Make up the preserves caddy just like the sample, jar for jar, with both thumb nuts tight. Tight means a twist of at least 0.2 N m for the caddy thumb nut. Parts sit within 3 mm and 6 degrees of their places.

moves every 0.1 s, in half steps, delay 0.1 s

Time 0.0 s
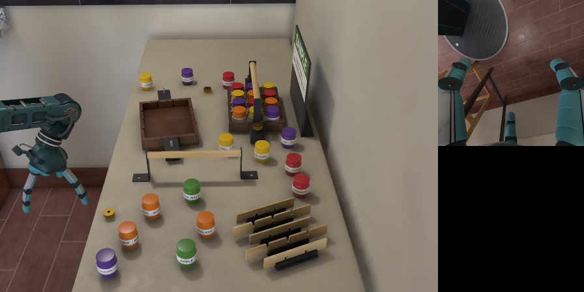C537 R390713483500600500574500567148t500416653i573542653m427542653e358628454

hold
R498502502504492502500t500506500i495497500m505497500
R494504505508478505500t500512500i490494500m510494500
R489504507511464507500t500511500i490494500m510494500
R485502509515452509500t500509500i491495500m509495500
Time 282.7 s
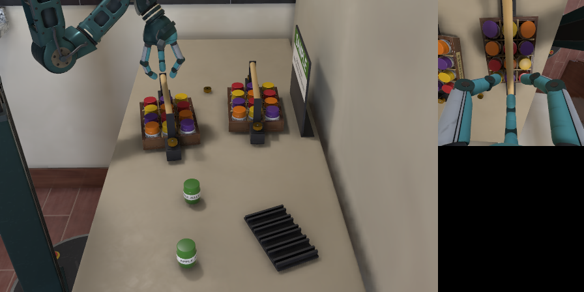C537 R458658555500600499405500533042t500471652i525514652m474515652e396628522

R559500587502482500500
R561498588502484500500
R563498590502484498500
R561500590500484498500
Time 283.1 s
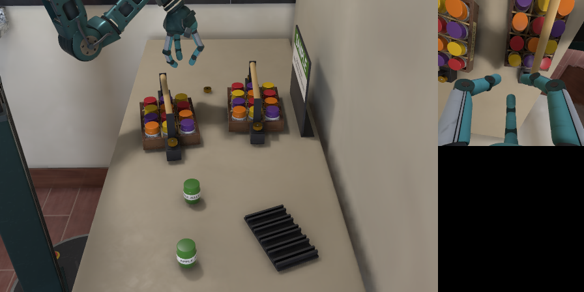C537 R470658574499600500402499519042t500471652i525514652m474515652e410626535

R559506589500484498500
R553518585502484498500
R539550566502486500500
R524578542502490500500
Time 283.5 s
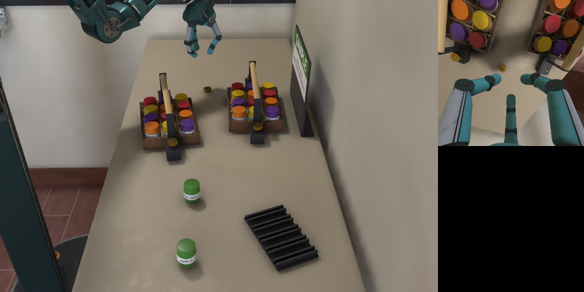C537 R483660593499600499400499507042t500471652i525514652m474515652e421619549

R512590523
R505588510
R500574504
R500554500
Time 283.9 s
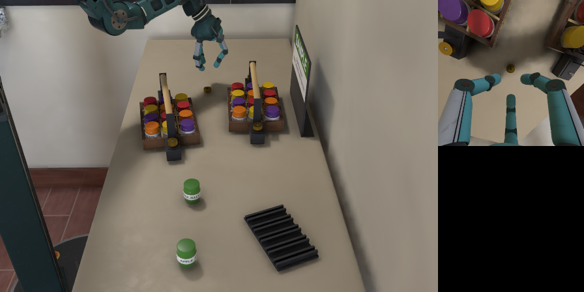C537 R486677600499600499400499502042t500471652i525514652m474515652e424617552

R500534498
R500522496
R500512498
R500506500
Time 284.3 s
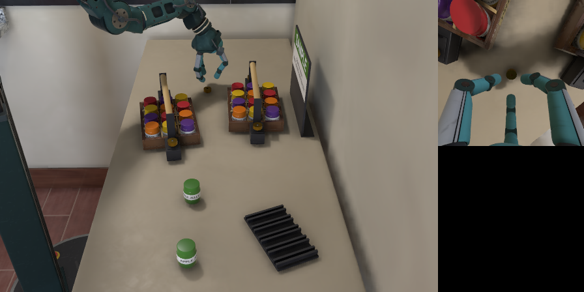C537 R486686600499600500400499502042t500471652i525514652m474515652e425616553

R500502500
hold
hold
R498516500500498500500
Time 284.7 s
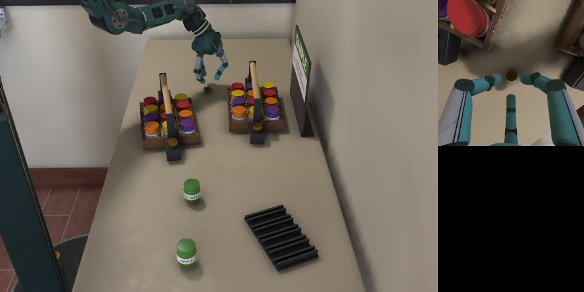C537 R486687600499600500400499502042t500471652i525514652m474515652e425616553

R496534502
R496544502
R498542502500500498500
R500534502
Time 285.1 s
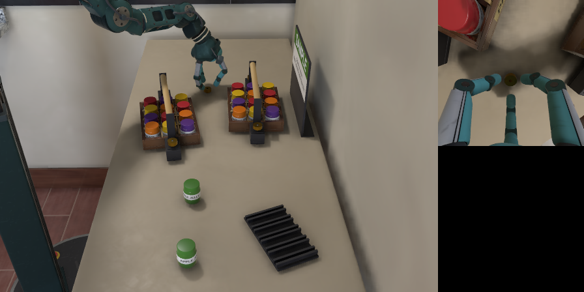C537 R486694600499600500400499502042t500471652i525514652m474515652e426616554

R500522502
R500510500
R500504500
hold
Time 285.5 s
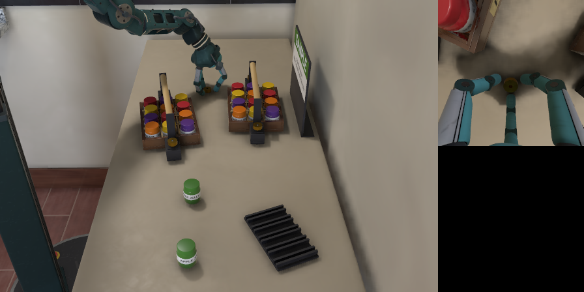C537 R486698600500600500400500502042t500471652i525514652m474515652e427614556

hold
Rt500502500i499499500m502499500
Rt500504500i497498500m504498500
Rt500504500
Rt500504500i497498500m504497500
Rt500504500i497498500m504497500
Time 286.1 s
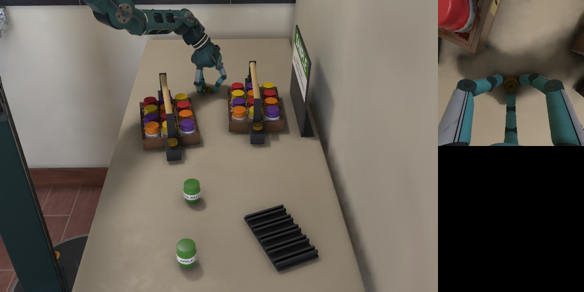C537 R486698600500600500400500502035t500475652i522513652m478513652e427614556

Rt500504500i497498500m504497500
Rt500504500i497498500m504497500
Rt500504500i497498500m504497500
Rt500504500i497498500m505497500
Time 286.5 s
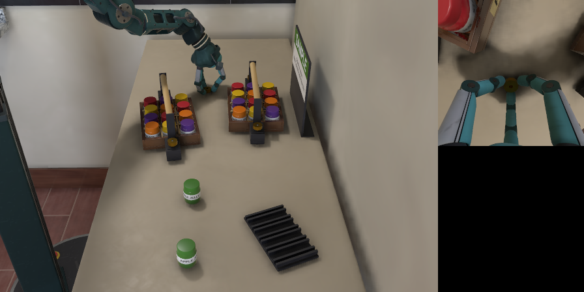C537 R486698600500600500400500502025t500479652i519511652m482510653e427614556

Rt500499500i497498500m505497500
Rt500506498i493496497m508495496
Rt500518491i478488487m522487485
R500500500t500529483i467481475m533481473
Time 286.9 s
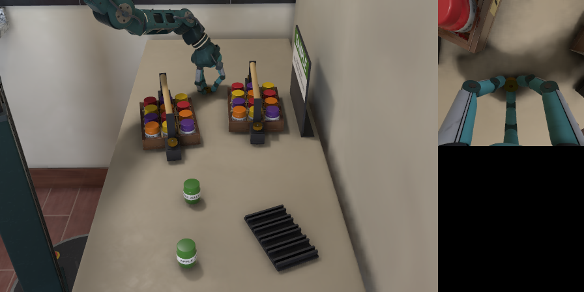C537 R486698600500600500400500502021t500480652i517510652m485509653e427614556

Rt500530481i465480472m534480471
Rm533481472
hold
hold
R500492500
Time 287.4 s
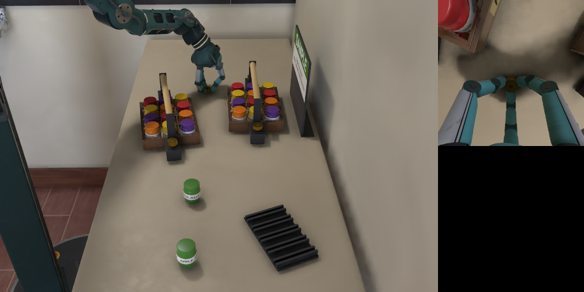C537 R486698600500600500400500502018t500482652i516509651m487508651e427614556

R502482500
R500466500
R498448498
R498422498
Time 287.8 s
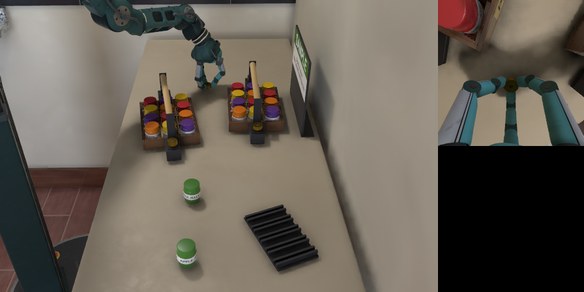C537 R486693600500600500400500502018t500482652i516509651m487508651e426615554

R500402496
R498392496
R490394495i467479473m532481473
R479398492i467479473m532481473
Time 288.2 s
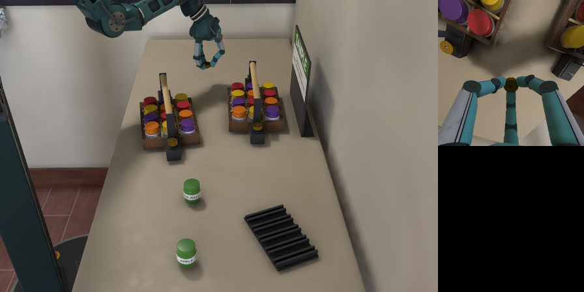C537 R485672599501600500400501502018t500482652i516509651m487508651e423618551

R465408483i467479473m532481473
R439442467i467479473m532481473
R414480452i467479473m532481473
R402498445i467479473m532481473
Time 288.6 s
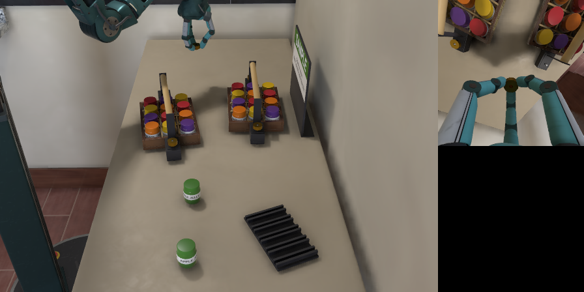C537 R475656594500600501400500502018t500482652i516509651m487508651e419620548

R404502448i467479473m532481473
R416522455i467479473
R431546464i467479473
R456572478i467479473m532481474
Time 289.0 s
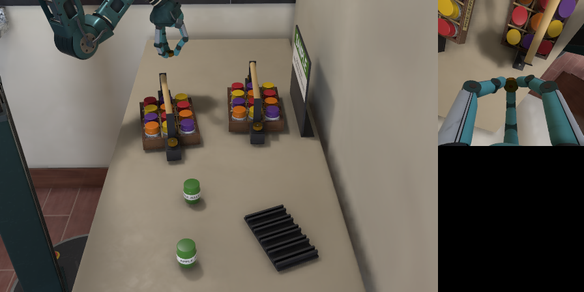C537 R456659584501600500400501502018t500482652i516509651m487508651e405626535

R481584490i468478473m532481474
R494576496i468478473m532481474
R496556498i468478473m532480473
R496536500i468478473m532480473
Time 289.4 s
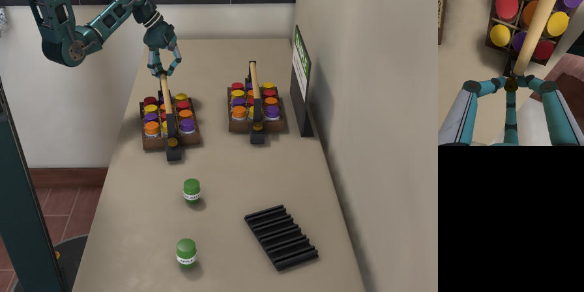C537 R452675582500600500400500502018t500482652i516509651m487508651e399628528

R498520500i468478473m532480473
R500510500i468478473m531480473
R500508500i468478473m531480474
Ri468478473m531480474
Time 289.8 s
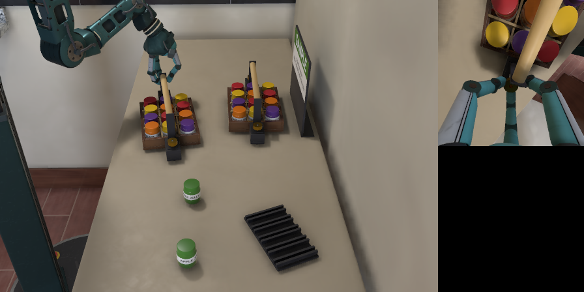C537 R452679582500600500400500502018t500481652i516509651m487508651e399628527

Ri468478473m531480474
Ri468478473m531480474
Ri468478473m531480474
Ri468478473m531480474
R500504500i468477473m531480474
R500508500498500498500i469477473m531480474
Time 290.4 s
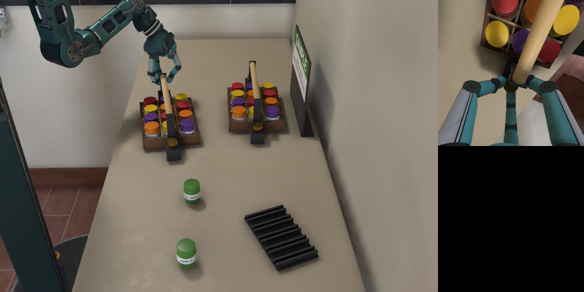C537 R452680582500600500400500502018t500481652i516509651m487508651e399628527

R500512500i469477473m531480474
R500512502496500498500i469477473m531480474
R500510502t500530481i469477473m531480474
R500510500i469477473m531480474
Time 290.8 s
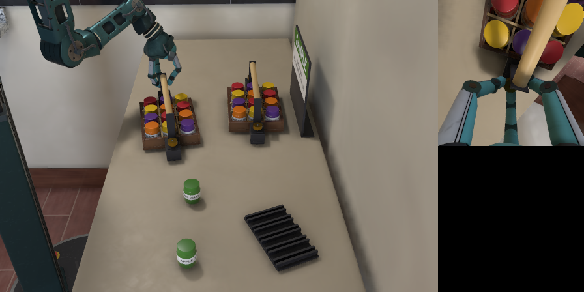C537 R452682582502600498400502502018t500481652i516509651m487508651e399628527

R500512500i469477474m531480475
R500512500i469477474m531480475
R500510500i469477474m531480475
R500510500i469477474m530480475
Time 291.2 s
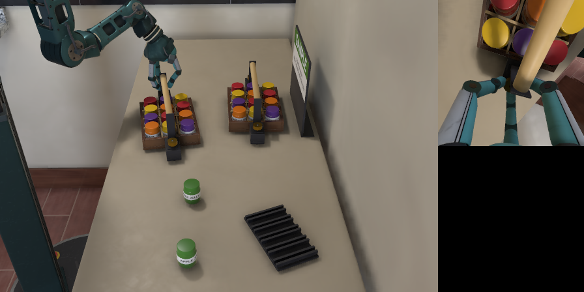C537 R452684582502600498400502502018t500481652i516509651m487508651e399628527

R500500500i469477474m530480475
Ri469477474m530480475
R500500500i469477474m530480475
Ri469477473m530480475
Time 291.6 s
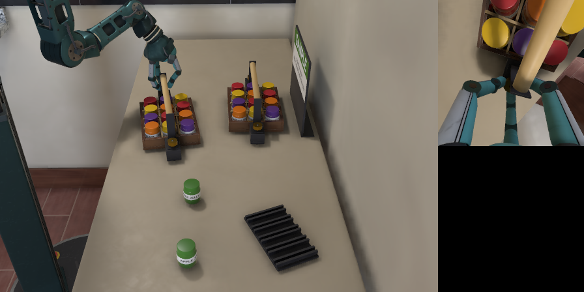C537 R452684582502600498400502502018t500482652i516509651m487508651e399628527

Ri469477473m530480475
Ri469477473m530480475
Ri469477473m530480475
R500496500i469477473m530480475
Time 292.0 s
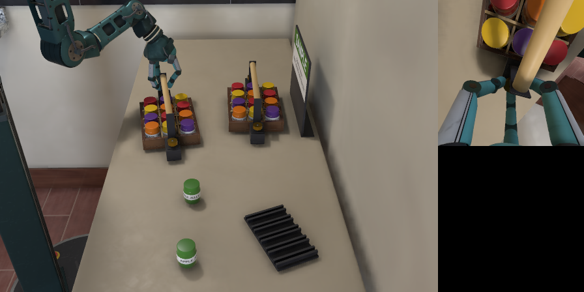C537 R452684582502600498400502502018t500481652i516509651m487508651e399628527

R498496500i469477473m530480475
R498500500i469476474m530480476
Ri469476474m529480476
R500502500i469476474m529480476
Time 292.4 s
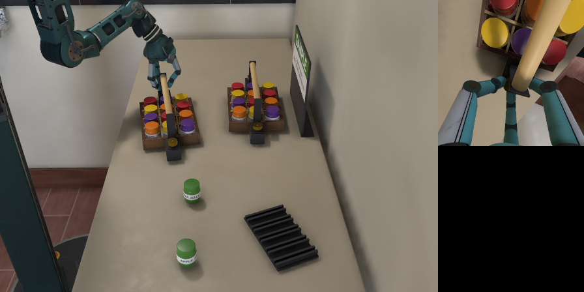C537 R451684582502600498400502502018t500481652i516509651m487508651e399628527

Rt501530480i469476473m529480476
R500502502i470476473m529480476
Ri470476473m529480476
Ri470476473m529480476
R498502500i470476474m529480477
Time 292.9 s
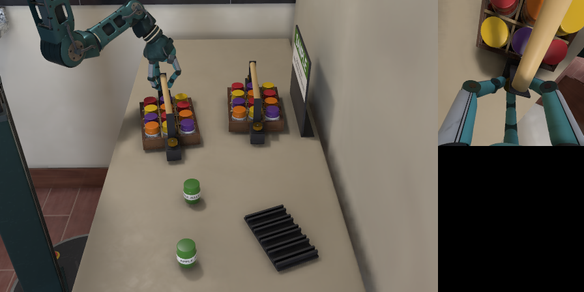C537 R451685582502600498400502502018t500481651i516509651m487508651e399628527

R498502498i470476474m529480476
Ri470476474m529480476
R500506498498500500500i470476474m529480476
R500510498i470476474m529480476
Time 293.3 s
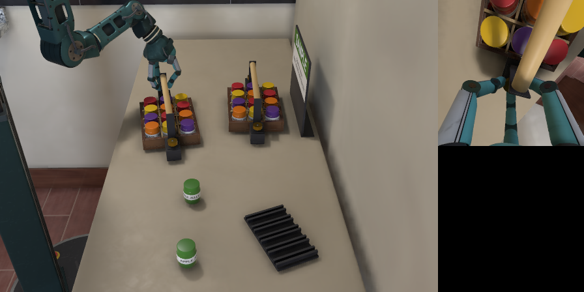C537 R451685582502600498400502502018t500481651i516509651m487508651e399628527

R500512498i470476474m528480477
R500510498i470476474m528480477
R500506498i471476474m528480477
Ri471476474m528480477
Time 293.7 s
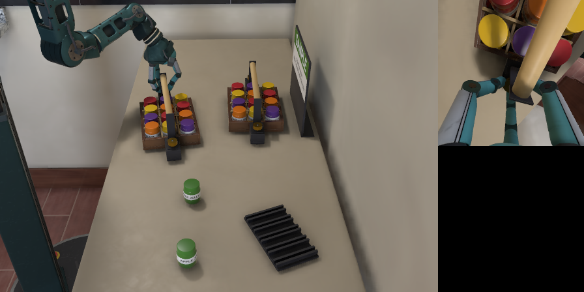C537 R451687582502600497400502502018t500481651i516509651m487508651e399628527

Ri471476474m528480477
Ri471476474m528480477
R500500498500508500500i471476474m528480477
R500500498500536498500i471476474m528480477
R500502498500564498500i471476474m528480477
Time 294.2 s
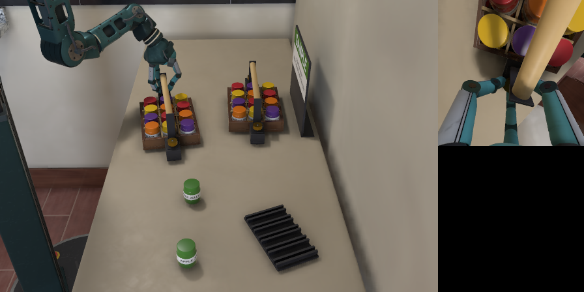C537 R451687582502600498400502504018t500481651i516509651m487508651e399628527

R500502498502576498500i471476474m528480477
R500502498500570498500i471476474m528480477
R500500498500542500500i471476475m528479478
Ri471476475m527479478
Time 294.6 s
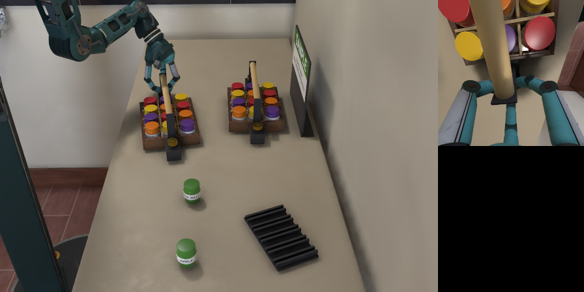C537 R452687582503600498414503550018t500481651i515509650m487508651e403627534

Ri471476475m527479478
R498502498498500500500i471476475m527479478
Ri472476475m527479478
Ri472476475m527479478
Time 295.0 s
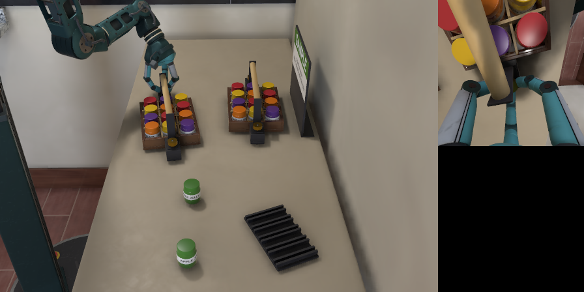C537 R452687582503600498417503556018t500481651i515509650m486508651e403627536

Rt500523487i478483484m520485486
R498500498t500507497i493494497m506495497
Rt500499500i501500500m499500500
Rt500499500
R498500498500498502500t500499500i501501500m499501500
R500496498504488504500t500498500i502501500m499501500
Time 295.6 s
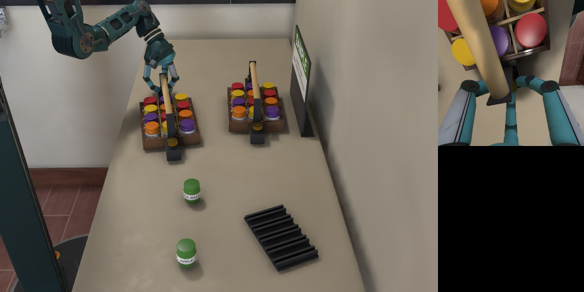C537 R451687582502600497417504556023t500478652i517510651m484509652e403627536

R502492498506476504500t500494500i506503501m493504500
R502490498504472502500t500492500i507504501m490506500
R500492500502474500500t500495500
R500496502500484500500m496503500
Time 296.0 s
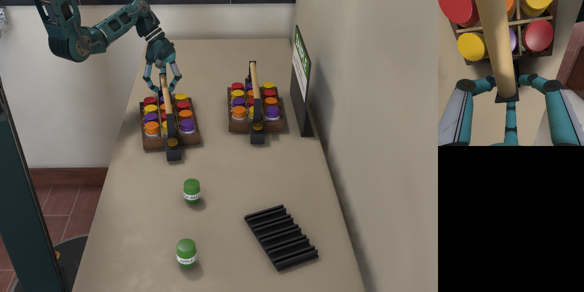C537 R452686582500600500409500542037t500472652i522513652m477513652e402627533

Ri502501500
hold
hold
R494502496500466500500
